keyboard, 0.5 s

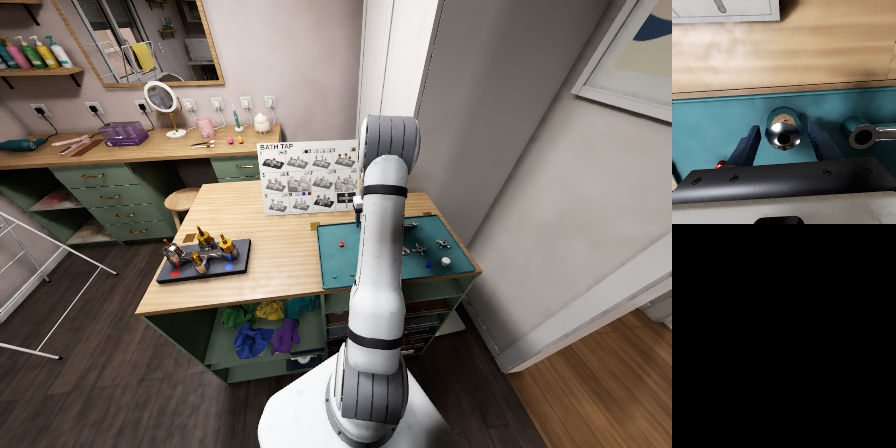R 122 615 674, 0 100 -1, 99 0 16, 62. Base. Head -31 43. Camera 657, 0 68 73, 100 0 0

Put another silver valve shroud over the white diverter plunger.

> f10 x23
